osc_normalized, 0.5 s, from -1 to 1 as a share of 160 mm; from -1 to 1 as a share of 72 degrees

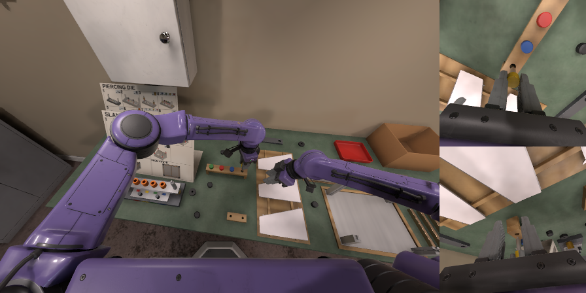R 413 -210 94, 22 42 -88, -88 47 0, 30. L 470 -108 108, 0 0 -100, 98 21 0, 20. Base. Head 0 52. Camera 126 0 675, 62 0 -79, 0 -100 0

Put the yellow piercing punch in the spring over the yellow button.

[0.000, -0.002, -0.002, 0.000, 0.000, 0.000, 0.36, -0.075, 0.415, 0.158, 0.000, 0.000, 0.000, 1.00, 0.000, 0.000, 0.000, 0.000, 0.000]
